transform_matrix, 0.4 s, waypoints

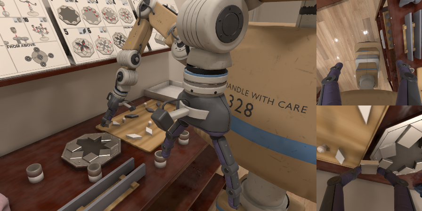R 157 -630 841, 26 -37 -89, 82 58 0, 37, tips 0 -27 146, 0 26 146. L 284 -32 1032, 0 0 -100, 0 -100 0, 126, tips 0 75 146, 0 -74 147. Base. Camera 513 140 1276, -59 -70 -40, -77 64 1
right matrix: -0.515 0.816 0.263 0.157 0.728 0.578 -0.367 -0.630 -0.452 0.002 -0.892 0.841; gripper: 0.037; thumb: 0.000 -0.027 0.146; index: 0.000 0.026 0.146
left matrix: 1.000 0.000 -0.002 0.284 0.000 -1.000 0.002 -0.032 -0.002 -0.002 -1.000 1.032; gripper: 0.126; thumb: 0.000 0.075 0.146; index: 0.000 -0.074 0.147
base: 0.000 0.000 0.000

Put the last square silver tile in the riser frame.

right matrix: -0.706 0.607 0.365 0.245 0.543 0.795 -0.272 -0.630 -0.455 0.006 -0.891 0.834; gripper: 0.022; thumb: 0.000 -0.020 0.144; index: 0.000 0.017 0.144
left matrix: 1.000 0.000 -0.002 0.284 0.000 -1.000 0.003 -0.032 -0.002 -0.003 -1.000 1.032
